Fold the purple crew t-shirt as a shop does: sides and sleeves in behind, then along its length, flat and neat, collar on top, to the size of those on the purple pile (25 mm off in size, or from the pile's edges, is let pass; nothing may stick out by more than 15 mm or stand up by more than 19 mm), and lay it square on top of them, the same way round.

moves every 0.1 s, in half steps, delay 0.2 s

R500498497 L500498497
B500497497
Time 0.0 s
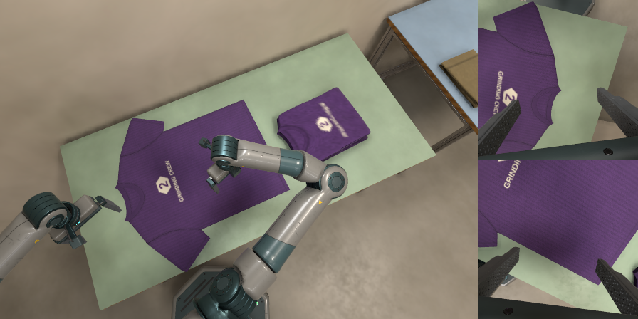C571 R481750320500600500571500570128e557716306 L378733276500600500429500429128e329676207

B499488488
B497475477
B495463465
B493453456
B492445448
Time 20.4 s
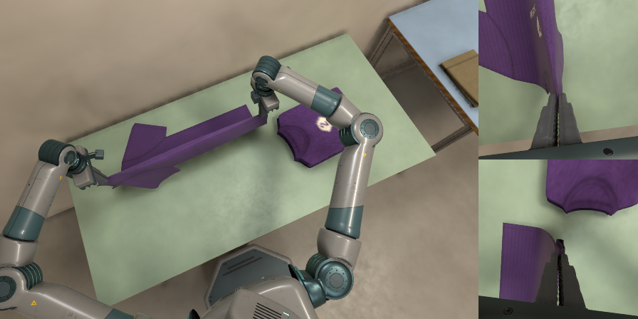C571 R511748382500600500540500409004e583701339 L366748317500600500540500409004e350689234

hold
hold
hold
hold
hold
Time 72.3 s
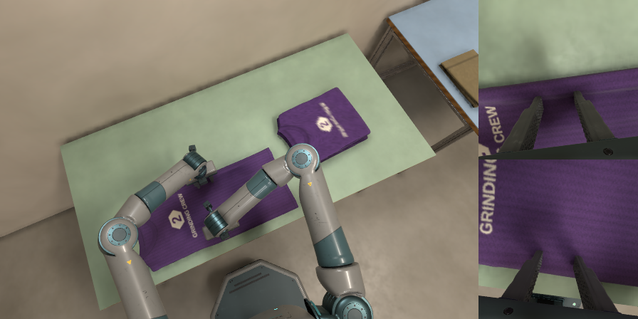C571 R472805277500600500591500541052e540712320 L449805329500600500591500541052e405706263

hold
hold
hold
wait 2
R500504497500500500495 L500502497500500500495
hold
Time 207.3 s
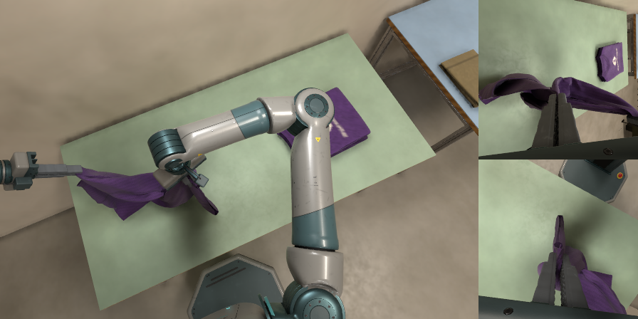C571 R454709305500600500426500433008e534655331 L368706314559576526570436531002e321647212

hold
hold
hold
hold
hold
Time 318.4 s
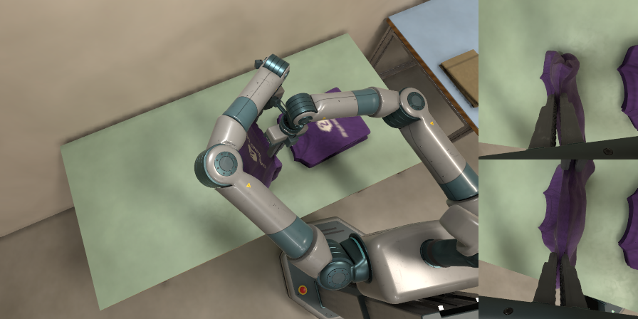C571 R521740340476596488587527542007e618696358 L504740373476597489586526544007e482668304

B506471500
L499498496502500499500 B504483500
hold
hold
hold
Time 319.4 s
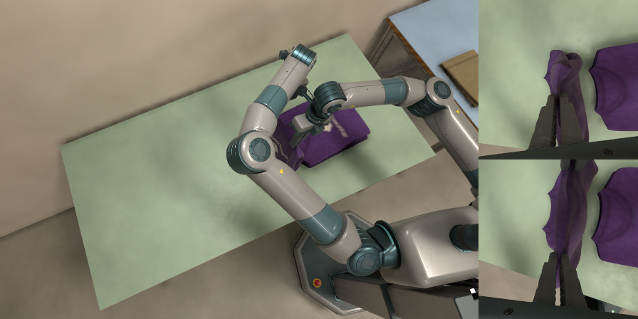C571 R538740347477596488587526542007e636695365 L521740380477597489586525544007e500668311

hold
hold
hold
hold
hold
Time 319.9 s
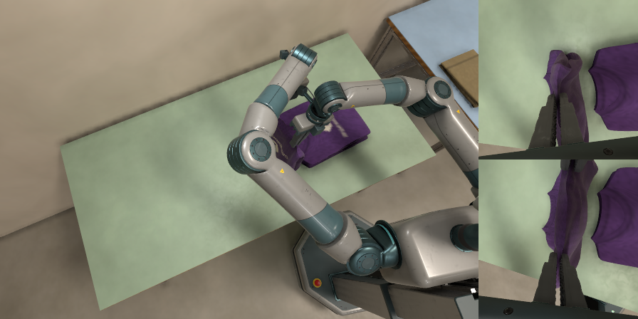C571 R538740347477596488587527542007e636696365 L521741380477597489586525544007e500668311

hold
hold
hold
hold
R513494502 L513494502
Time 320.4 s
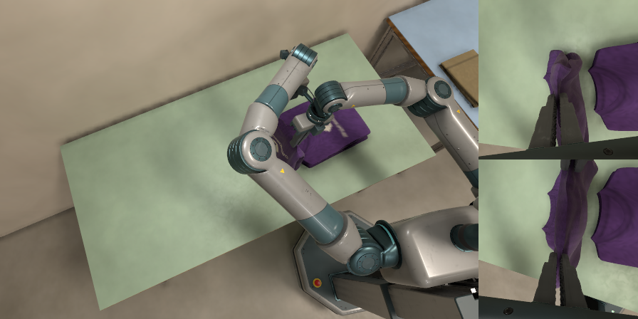C571 R538740348476596488587527542007e636696366 L522740380477597489586525544007e500668311

R522490507 L519490507
R532486512 L532486512
R538484517500498500500 L537484516500498500500
R545486519 L544484521
R551486522 L548486522
R556488523500498500500 L553488526
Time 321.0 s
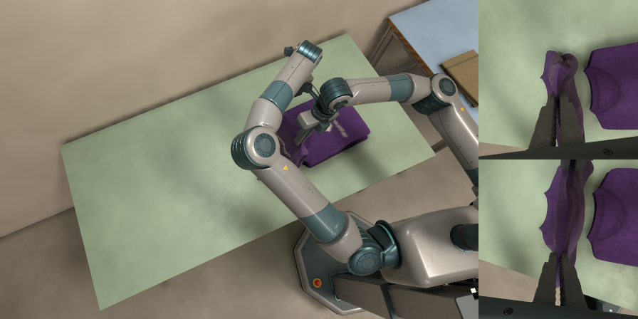C571 R543739350476596488586527543007e640695367 L526739382477597489586525544007e502667314

R562488526 L557488527500498500500
R567492529 L563490531
R570494533500498500500 L567492532
R571498534 L570496533
R574502534 L572500536
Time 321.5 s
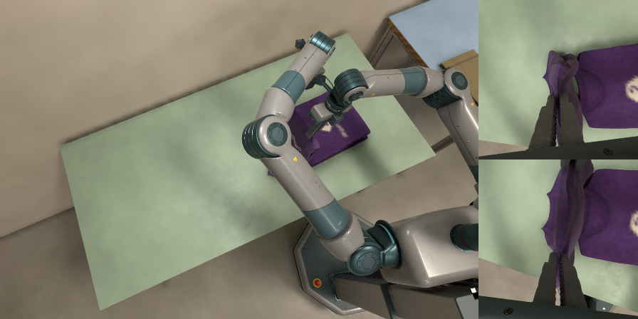C571 R553737355476596488586527544007e649695372 L536737388477597488586526545007e509665320

R575510536 L575510536e561502550
R576522537 L576520537
R578536536 L578534539
R579548538 L578546539
R579558538 L579558540
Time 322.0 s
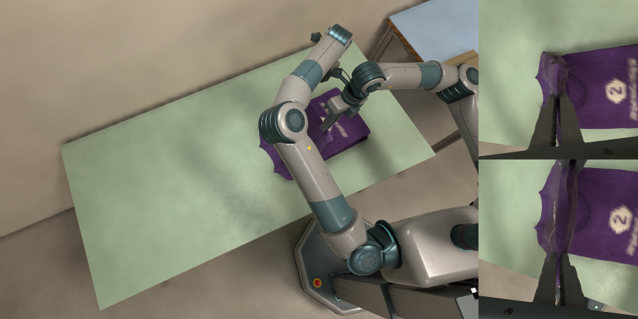C571 R565738362476596487586527544007e662698378 L548738394477597488585526545007e520665329

R579566538 L579564540503500500500
R579570538 L581570539
R581570539 L581570539
R581568539 L581566539
R579564538 L578562539
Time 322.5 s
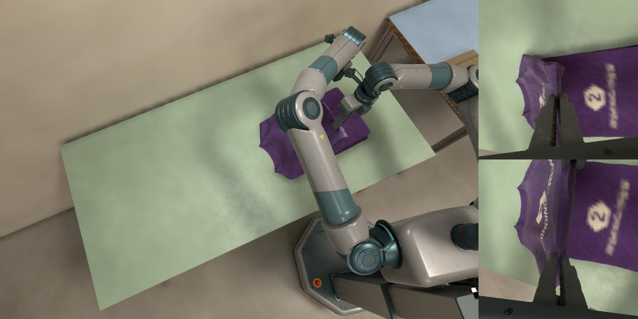C571 R582751370476596487586527544007e678706383 L564751403477597489585526545007e531671340

R579562538 L578560539
R577560534 L576558537500500500500
R575558536498500501500 L575558536
R572558536 L572556536498500501500
R570556533 L570556535
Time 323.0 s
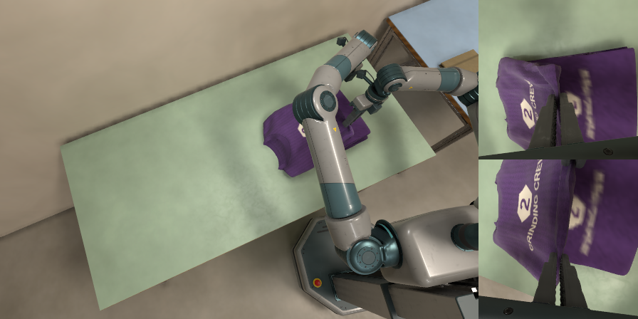C571 R596764378476596487586527544007e694716385 L579763411477597488585526545007e545679350

R566554531498500501500 L567554532500500503500
R562552529500500503500 L563552531
R559550529 L560548528500500503500
R556546526 L555546527
R552544524500500503500 L552544524500500503500
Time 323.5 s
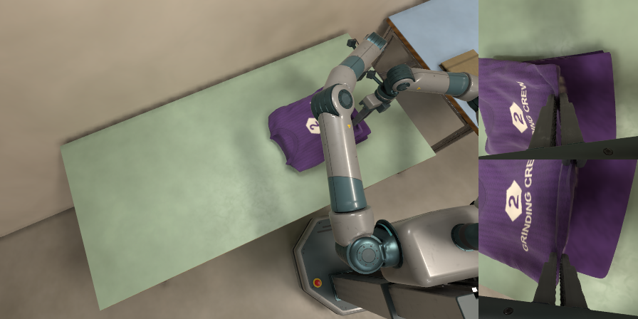C571 R609775385474596486585529544007e708725384 L592774418476596487585528545007e560690357

R547540521 L545540522
R541538520 L542538519
R537534519e535520489 L536532517
R531530515500502500500e531516490 L531528515501502502500
R529526512498502501500e526514491 L526524512
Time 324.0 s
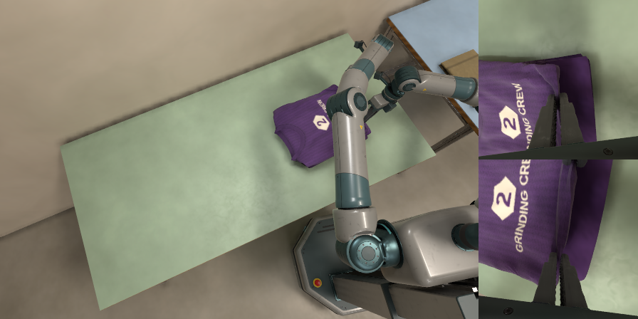C571 R619783389473595486584531544007e718731381 L601782423474596486584529545007e574700360

R523522509e522514492 L523520509500500503500
R515512505e516508494 L515512505
R507506502 L508506501500500500500
hold
hold
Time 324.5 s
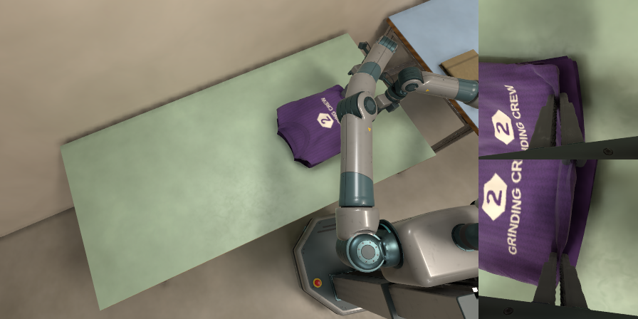C571 R624788392472595485585532543007e724733379 L606787426473595486584531545007e584707361

hold
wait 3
R497498497 L496500495
L495500497500500500500
hold
hold
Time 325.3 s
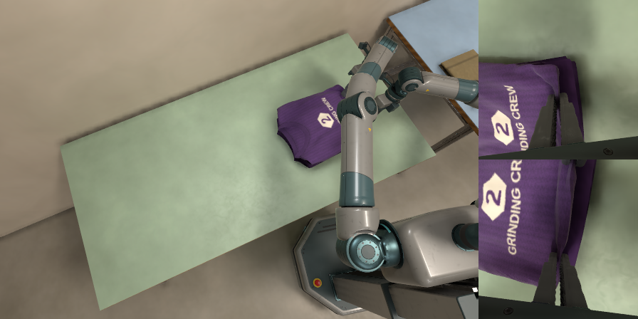C571 R624788392472595486585532543007e724733379 L607787426473595486584530545007e585707361

hold
hold
R499500498 L500500497
R502502499503500500500 L502502499499500498500
R504506502504500499500 L504504499
R507508502 L506506500499498496500
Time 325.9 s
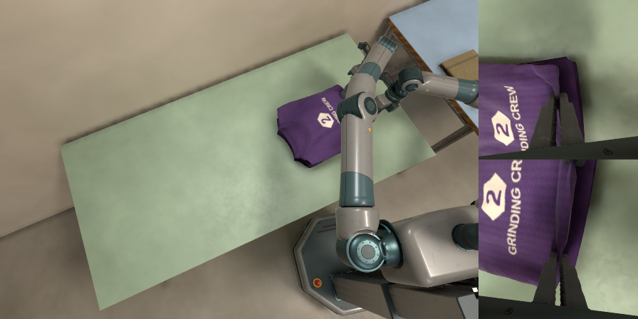C571 R624788392472595486585532543007e724733379 L606787426473595486584531545007e585708361

R508508503504500499500 L507506499499498496500
R507506502504502499500 L506504500
hold
hold
L499500496
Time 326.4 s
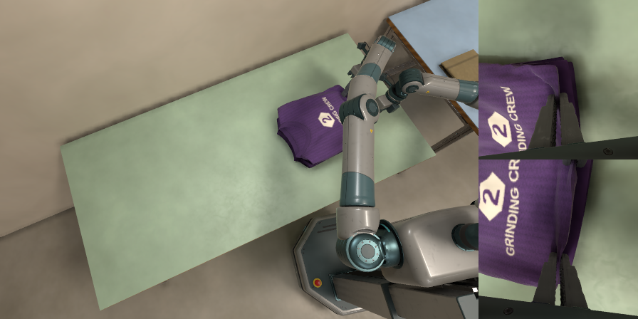C571 R625790393472595488585530544007e725734379 L608789427475596484584529545007e588711361

hold
hold
hold
R506500500502500499509 L502498499500500497509
R508500503502500496519 L507498502502500496519
R511498504503500495500 L511496504502500493500
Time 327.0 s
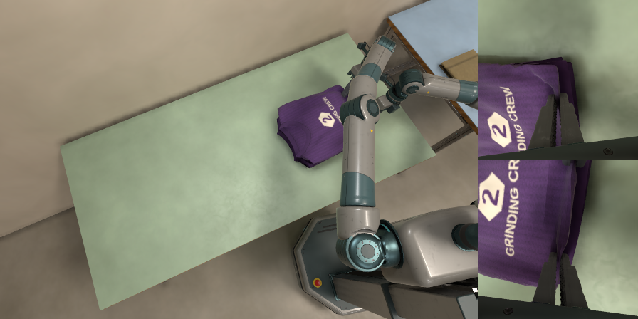C571 R625790393472595489585530543007e726734379 L608789427475596484584529545007e588711361

R512494505503500495508 L513496502503500495508
R511492504503500495500 L511492501503500495500
R511488504503500495500 L510488499503500495500
R511476504505500493500 L508476501502500493500
R508462503505500493500 L506462500502500493500
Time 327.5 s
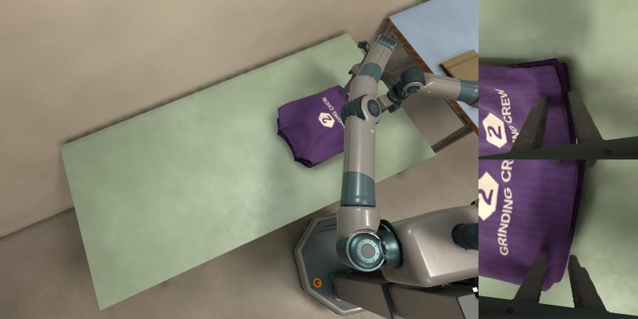C571 R627790394474596490586528544034e726733379 L610789428478596485585527546034e589712361

R504440499506500492500 L503440500503500492500
R501422492505500490505 L496420498505500490505
R487402482508500488500 L479404491507500486500
R478398474507500486500 L464398489508500485500
R475420477505500488497 L466420487505500488500
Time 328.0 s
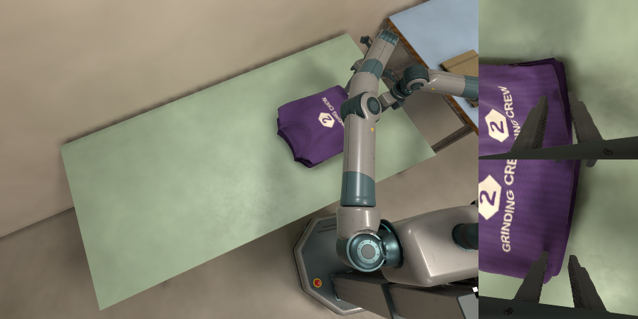C571 R629782395479597493587522544036e725727380 L612781430483598487586521546034e587706361

L477452488503500492505
L492480491499500496505
L499492496499500498497
hold
hold
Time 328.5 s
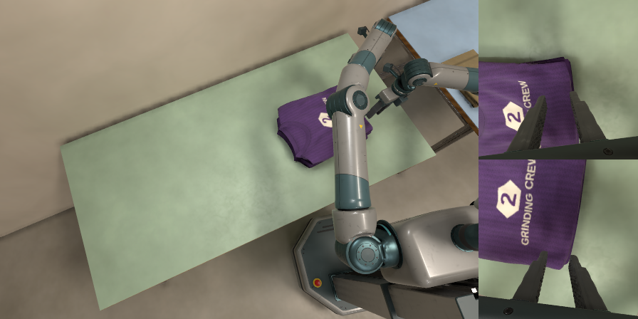C571 R626769391485599496588515545036e718718382 L607768428489599491587514547039e573695359

hold
hold
hold
hold
R482494489502500499514 L482496489502500499514e480490496
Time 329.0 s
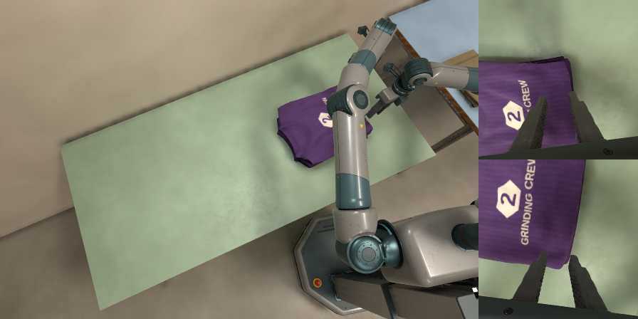C571 R626769391485599496588515545036e718717382 L607768428490599490587514547036e573695359

R466492479503500497500 L465494480503500497500
R447486469503500495500 L444488471505500493500
R436484462505500493500 L432486466503500492500
R427484457505500490500 L424484460505500490500
R423484456505500490500 L420482458505500490500
R420482452505500490500 L418482457505500490500
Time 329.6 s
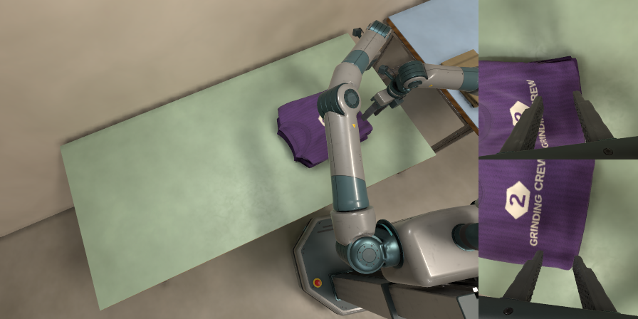C571 R621768389487599497588513545050e711716383 L602767426491599492588512547050e562690357

R417480452505500490500e398470503 L417482455504500489500
R420482452503500492500e399470499 L418482457502500490500
R426482456503500492500 L422482458503500492500
R434484459505500493500 L432484463503500492500
R445486466 L442486468
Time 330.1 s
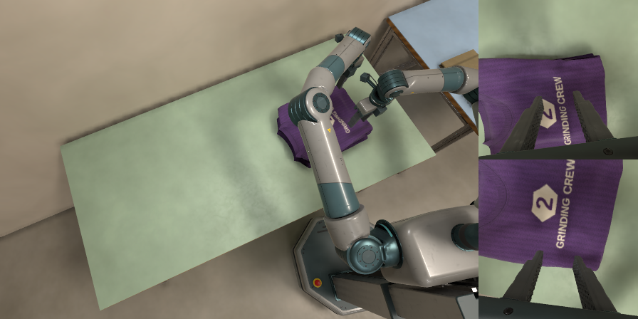C571 R605764380494600501589505545050e692710384 L585764418498600495588504547050e540684350

R462490477503500497500 L461490478
R480494486
L495496494
R500498497500500500500
hold
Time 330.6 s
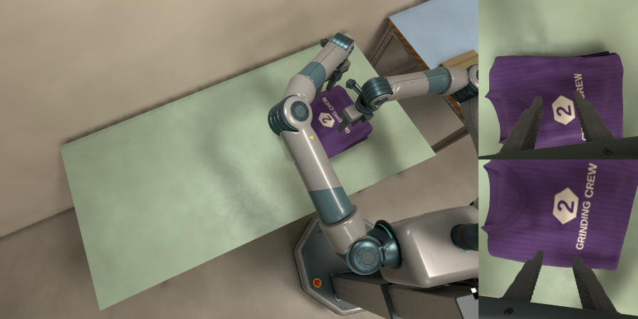C571 R594762374497600503589501546050e679706383 L574762412502600497588500547050e527682343

hold
L500498497
hold
R504498499
hold
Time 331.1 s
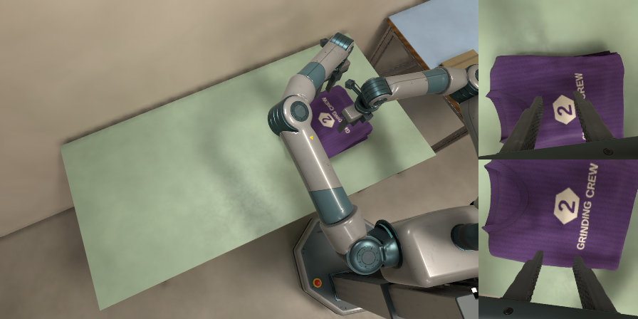C571 R594762374498600503589501546050e679706383 L574762412502600497588500547050e527682343

L503498497
hold
hold
R473498484502500499500 L476498484502500499500
R446498470502500496500 L447498469502500496500
R420498455503500495500 L420498455503500495500
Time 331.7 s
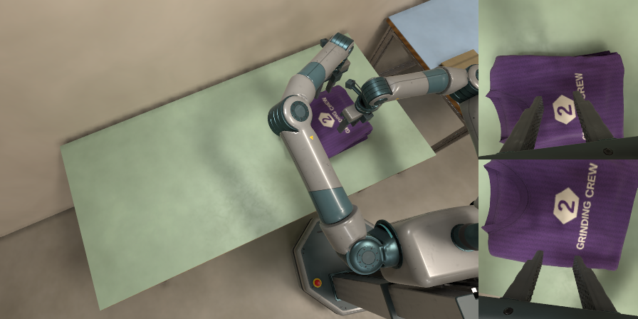C571 R594762374497600503589501546050e679706383 L574762412502600497588500547050e527682343

R412498452503500495500 L412498452503500492500
R435498464 L435498464
R463498479 L463498479
L489498491500500500500
hold
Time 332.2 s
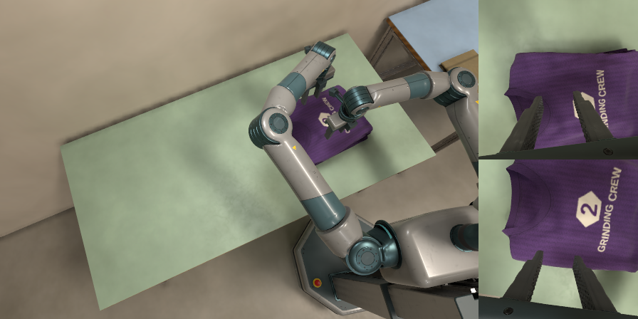C571 R580762367501600504589497545050e664704380 L560762405506600499588496547050e514682334

L503498497
hold
hold
hold
R506496500 L492498497505512496490
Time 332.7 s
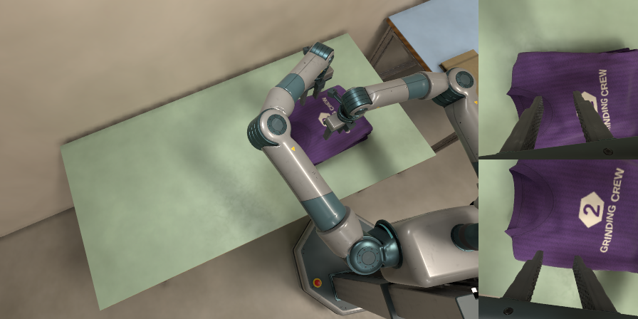C571 R580762366500600504589498545050e662704379 L560762405505600499588496547050e512682333

R507496502 L482498494510522494500e471508478
R505494503 L471498493515532490500
R503494503 L465498493517536489500
R504494505 L465500493518538487500
R507494505 L465500493518538487500
